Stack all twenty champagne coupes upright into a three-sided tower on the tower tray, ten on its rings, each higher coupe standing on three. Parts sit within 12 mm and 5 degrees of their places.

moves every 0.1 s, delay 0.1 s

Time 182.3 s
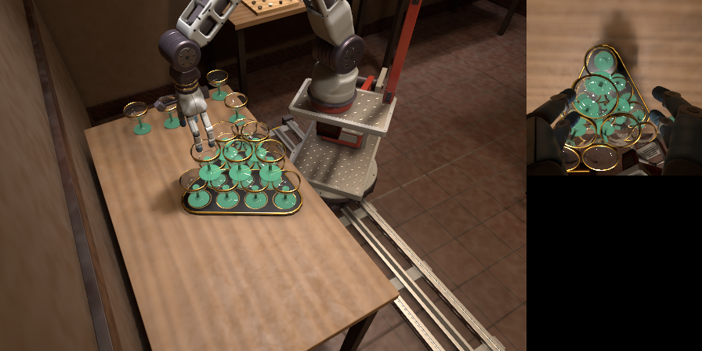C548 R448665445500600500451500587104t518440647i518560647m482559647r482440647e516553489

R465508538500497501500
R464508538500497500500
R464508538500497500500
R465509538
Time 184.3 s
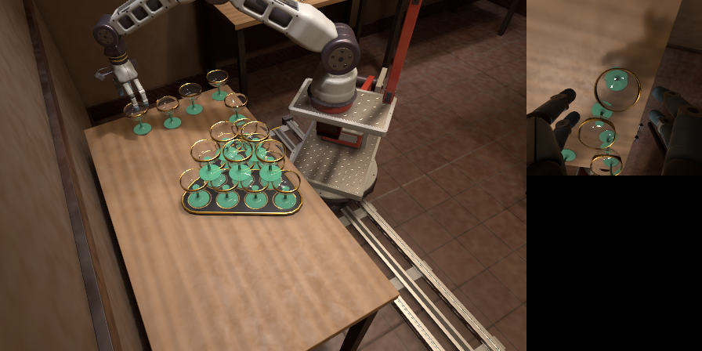C548 R379693519501600500436500577104t518440647i518560647m482559647r482440647e466593519

R499512501
hold
hold
hold
R499508500
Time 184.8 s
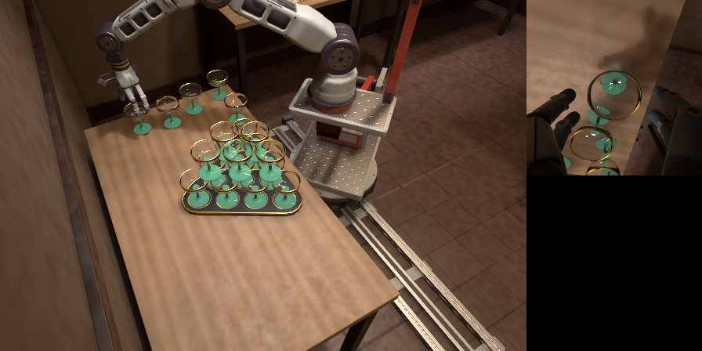C548 R378696520500600500436500576104t518440647i518560647m482559647r482440647e465595519

R498516500
R498518500
R499514500
R500509500
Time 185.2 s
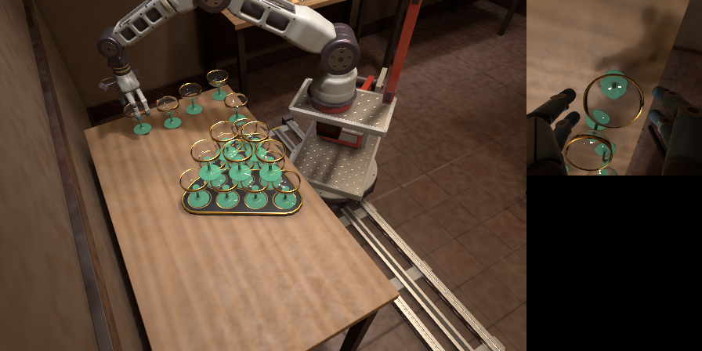C548 R378701520500600500436500576104t518440647i518560647m482559647r482440647e464597519

hold
hold
Rt500503500i500499500r500502500
Rt500506500i500496500m500496500r500505500
Rt500509500i500492500m500493500r500509500
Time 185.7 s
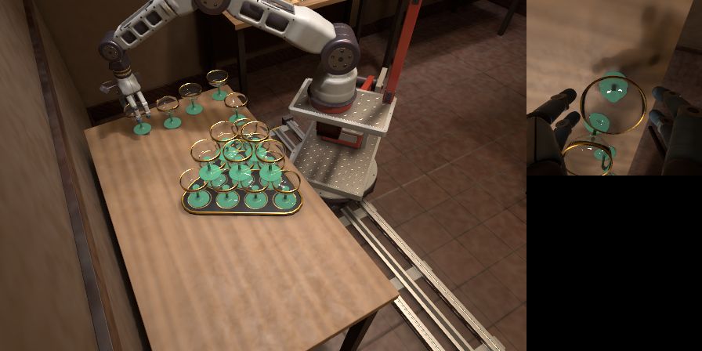C548 R378703520500600500436500576099t518443647i518559647m482558647r482442647e463598519

Rt500510500i500490500m500490500r500510500
Ri500489500m500489500r500511500
Rt500505500i500489500m500489500r500511500
Rt500504500i500496500m500491500r500505500
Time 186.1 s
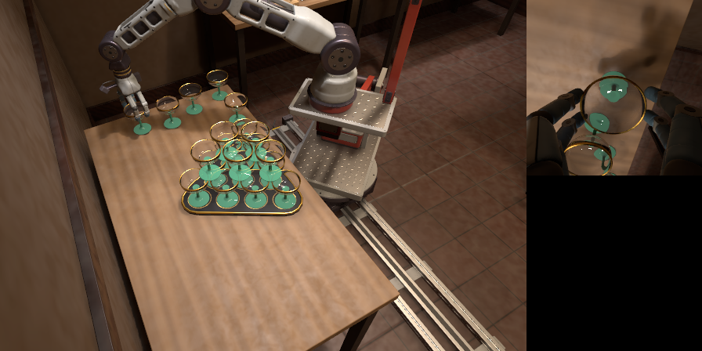C548 R378703520500600500436500576079t518453647i518548647m482547647r482453646e463598519

Rt500505500i500496500m500496500r500499500
Rt500495500i500499500m500499500r500502500
Rt500499500i500493499m500493499r500509500
Rt500504500i500487499m500488499r500514499
Rt500508500i500485499m500486499r500516499
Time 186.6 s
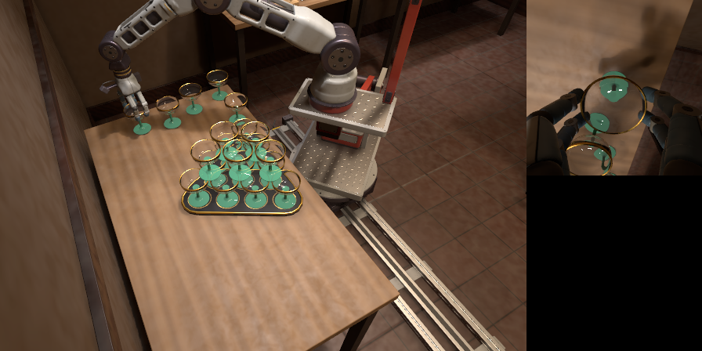C548 R378703520500600500436500576074t518453647i518543647m482543647r482455647e463598519

Ri500487499m500487499
Rr500517499
hold
Rr500516499
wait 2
R500493500
R500485500
R500476500
R500469500
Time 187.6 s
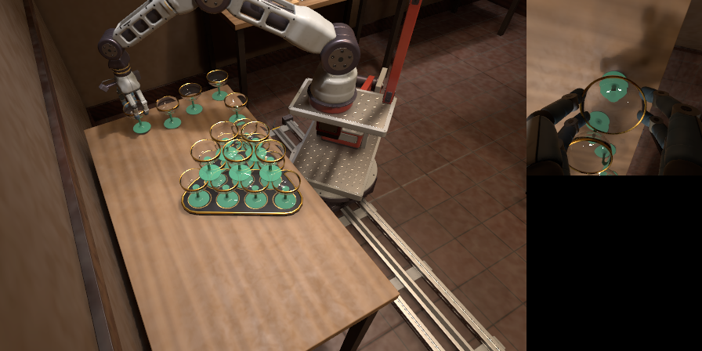C548 R378699520500600500436500576072t518454647i518542647m482541647r482456647e464596519

R500460501
R500453500
R505451498500498500500
R513452495500497499500
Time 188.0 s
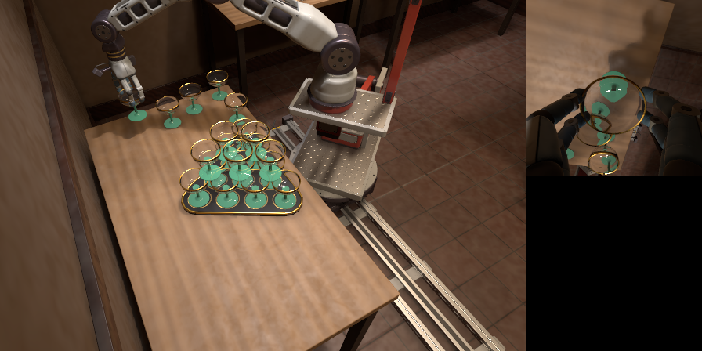C548 R378684520500600500436500577072t518454647i518542647m482541647r482456647e468590519

R528464491500493499500
R541480486500490500500
R548492483500488500500
R550498483500487500500
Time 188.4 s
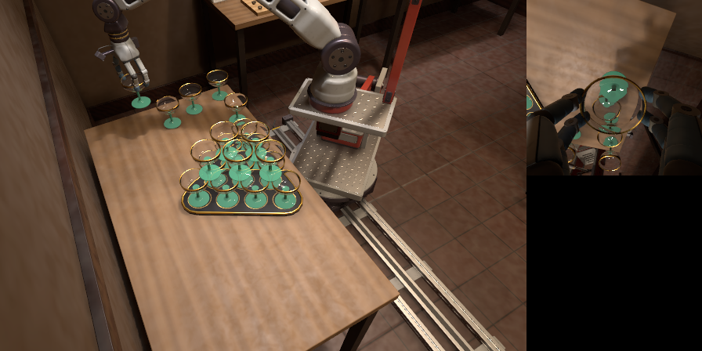C548 R389669516500600500429500570072t518454647i518542647m482541647r482456647e479575517

R552500482500487499500
R552499483500488499500
R552500482500488499500
R552499483500487500500
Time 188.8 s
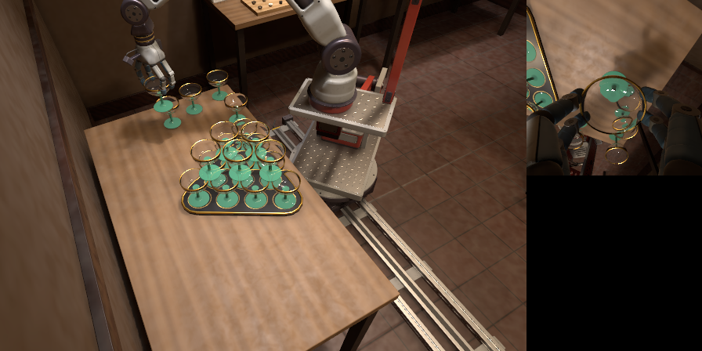C548 R411669508500600500417500555072t518454647i518542647m482541647r482456647e494561514

R551499482500487499500
R551499482500487499500
R551500482500487499500
R552499483500488500500
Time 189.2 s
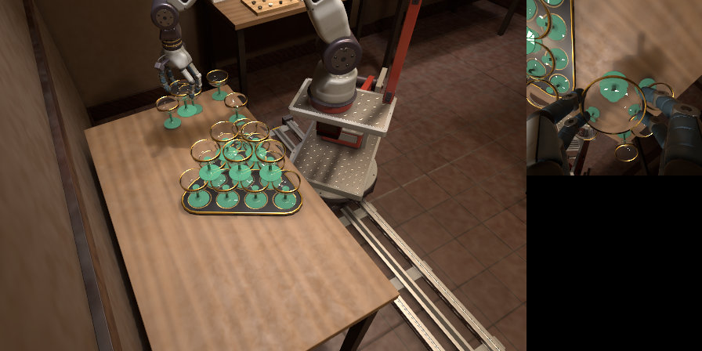C548 R433669501500600500408500538072t518454647i518542647m482541647r482456647e510552512

R551499482500488499500
R551498482500487499500
R551500482499488499500
R550500481499489499500
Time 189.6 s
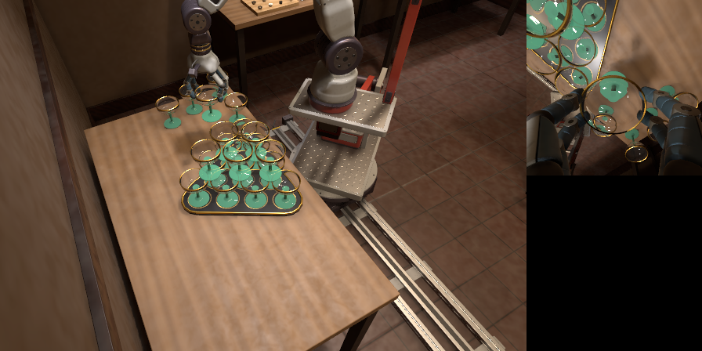C548 R458668492500600501402499518072t518454647i518542647m482541647r482456647e530544511

R545502478500490499500
R539503475500492500500
R529507476500495500500
R520510479499497499500
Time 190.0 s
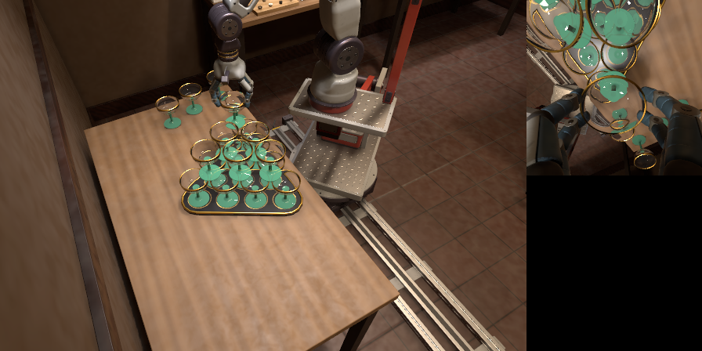C548 R476669483499600500400499505072t518454647i518542647m482541647r482456647e540542510

R509512485
R503511491
R500507495
R500502498500500500500
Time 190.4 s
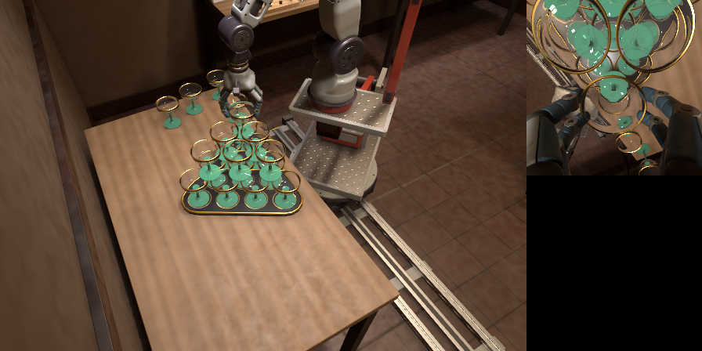C548 R480674477500600500400500503072t518454647i518542647m482541647r482456647e537543507

hold
hold
R499501499
R499503498
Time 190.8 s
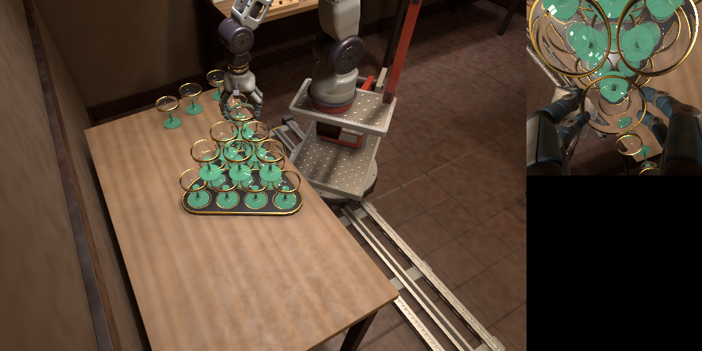C548 R480675477500600500400500503072t518454647i518542647m482541647r482456647e537543507

R498504497
R498503498
R499503499
R500502499
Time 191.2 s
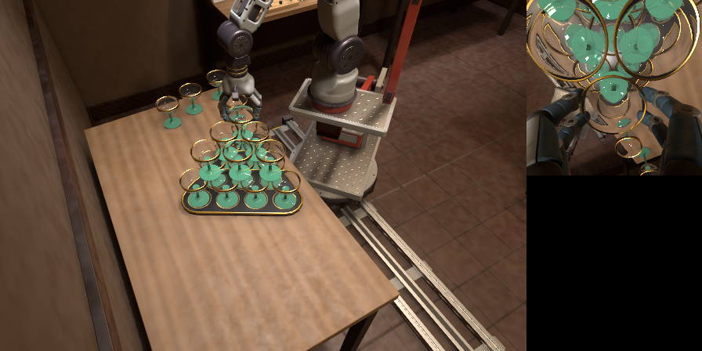C548 R479676476500600500400500503072t518454647i518542647m482541647r482456647e535543506

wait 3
R500501500t500503500i500494500m500494500r500508500
Rt500499500i500499500m500499500r500500501
Ri500501500m500501500r500499500
Rt500499500
Rt500499500i500501500m500501500r500499500
Ri500501500m500501500r500499500
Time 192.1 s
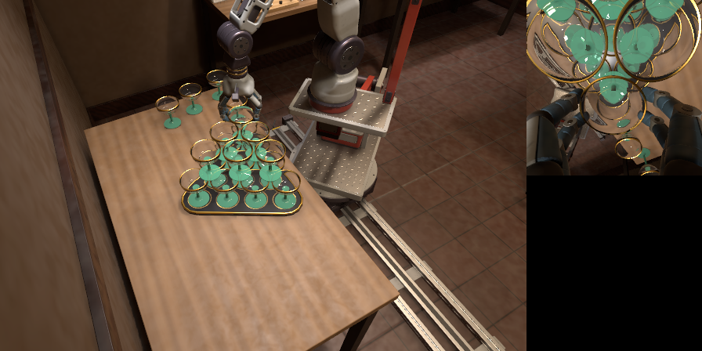C548 R479677475500600500400500503075t518452647i518544647m482543647r482454647e534544506

Rt500495500i500505500m500505500r500495500
Rt500492500i500510500m500511500r500492500
Rt500490500i500512500m500513500r500490500
Rt500491500i500511500m500512500r500491500
Rt500495500i500507500
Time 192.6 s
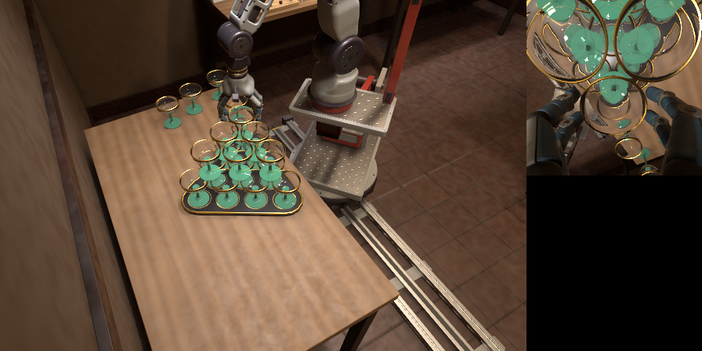C548 R479677475500600500400500503096t518443647i518555647m482555647r482445647e534544506

Rt500499500
hold
hold
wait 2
R500490501
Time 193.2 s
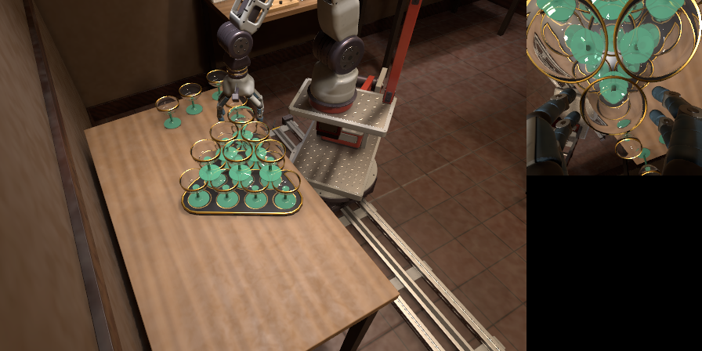C548 R479677475500600500400500503103t518440647i518559647m482560647r482441647e534544506

R500480501
R499474501
R495475502500501500500
R484483511500505500500
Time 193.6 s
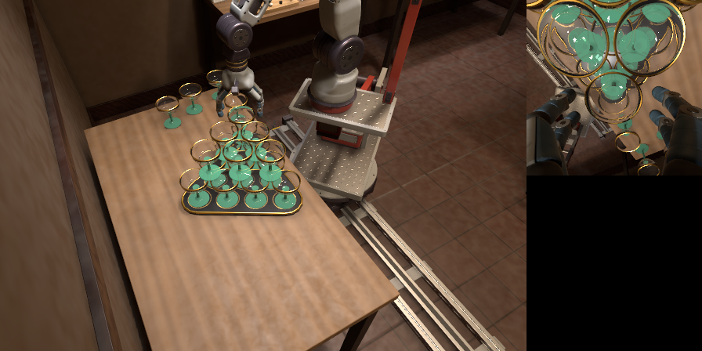C548 R479668476500600500400500503103t518440647i518559647m482560647r482441647e541542510

R470494521500509500500
R462504528500511499500
R459508530500511500500
R458510530501511500500
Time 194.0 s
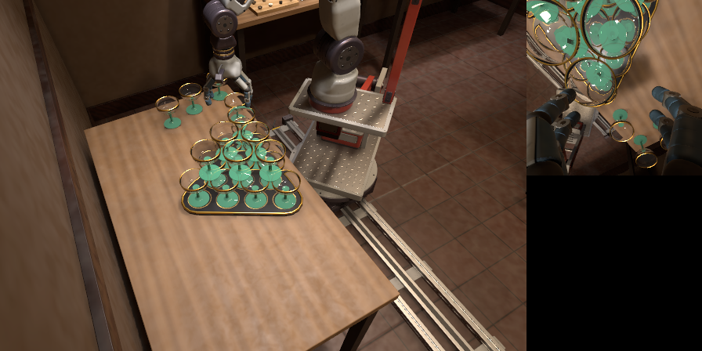C548 R466667485501600499401501516103t518440647i518559647m482560647r482441647e532544510

R457510530501512501500
R457510531501512501500
R458510531501511501500
R458510530500511501500
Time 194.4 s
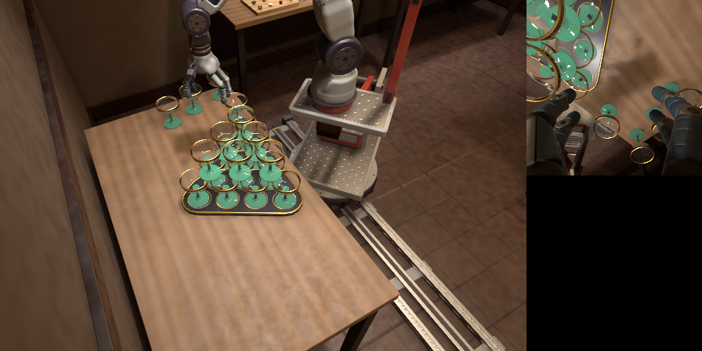C548 R450670497500600500405501531103t518440647i518559647m482560647r482441647e521547511

R458510529500512500500
R458510529501512500500
R458510530501511501500
R458509530500512501500
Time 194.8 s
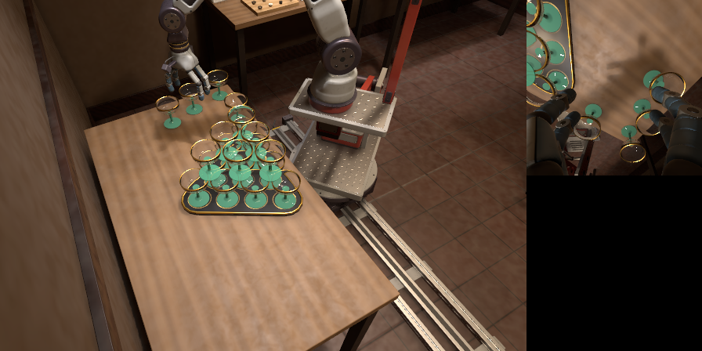C548 R432675509501600500412501547103t518440647i518559647m482560647r482441647e506554515

R458511529500512501500
R462516526500510501500
R467522523501509501500
R475529517501507500500
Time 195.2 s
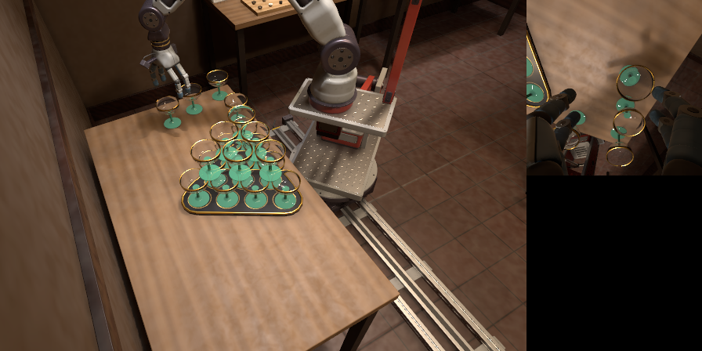C548 R414680522500600499421501561103t518440647i518560647m482560647r482441647e492563520

R484532512500504500500
R492529506500502501500
R497522502
R500513500
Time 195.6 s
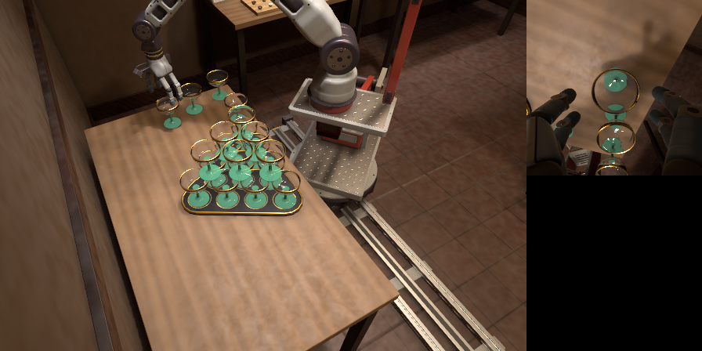C548 R407692527501600500425501566103t518440647i518560647m482560647r482441647e482572523

hold
hold
hold
R499508500
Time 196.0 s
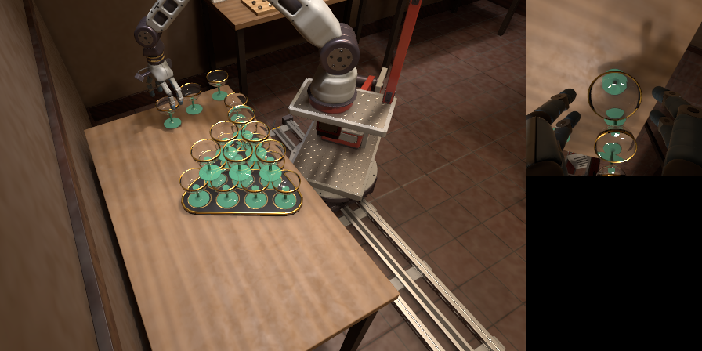C548 R406695527500600500425500567103t518440647i518560647m482560647r482441647e480574523

R498515500
R499518500
R500515500
R500510500
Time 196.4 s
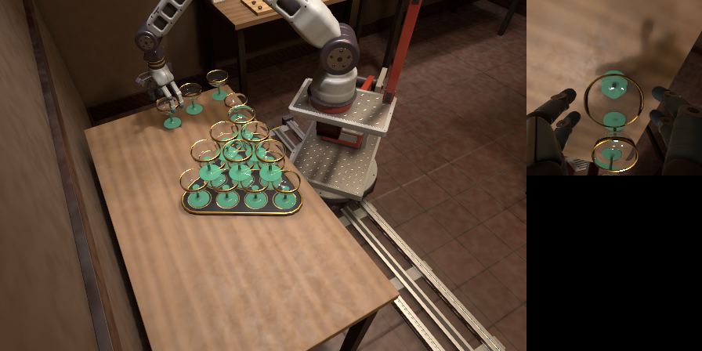C548 R406700527500600500425500567103t518440647i518560647m482560647r482441647e478576523

hold
hold
Rt500502500i500499500
Rt500505500i500496500m500496500r500504500
Rt500508500i500492500m500493500r500507500
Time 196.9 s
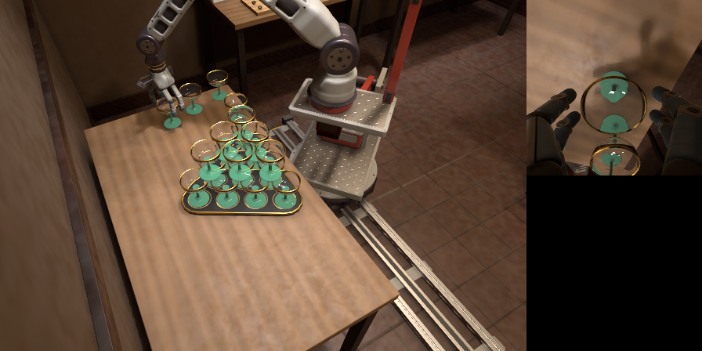C548 R406703527500600500425500567100t518443647i518558647m482559647r482442647e477578523

Rt500510500i500490500m500490500r500510500
Ri500489500m500489500r500511500
Rt500505500i500489500m500489500r500511500
Rt500504500i500496500m500490500r500509500
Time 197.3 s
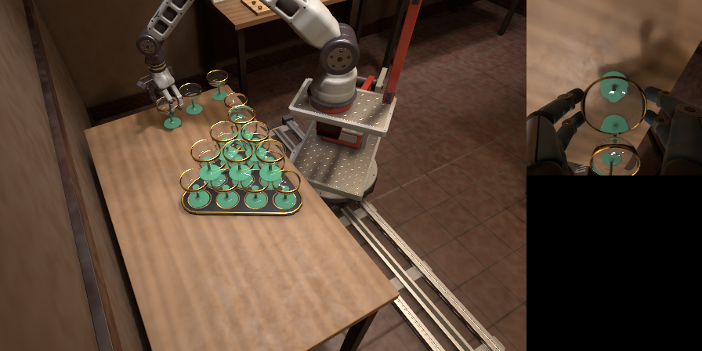C548 R406703527500600500425500567079t518452647i518547647m482548647r482453647e477578523

Rt500505500i500495500m500496500r500504500
Rt500496500i500498500m500499500r500502500
Rt500499499i500492499m500493499r500507499
Rt500504500i500487499m500487499r500513499
Rt500507499i500485498m500485498r500515498
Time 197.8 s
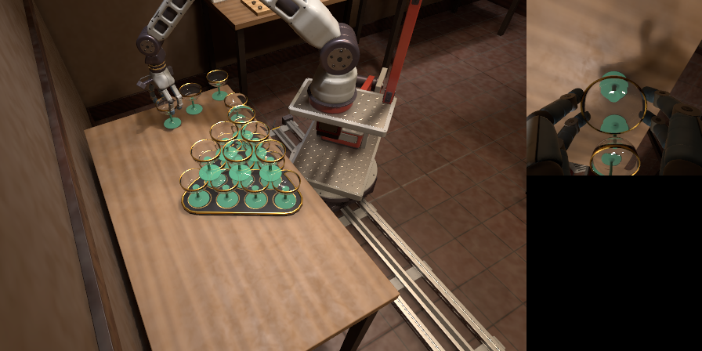C548 R406703527500600500425500567076t518451647i518543647m482544647r482456647e477578523

Rt500506500i500487499m500487499
R500498500m500488499
R500493500
R500485500
R500477500
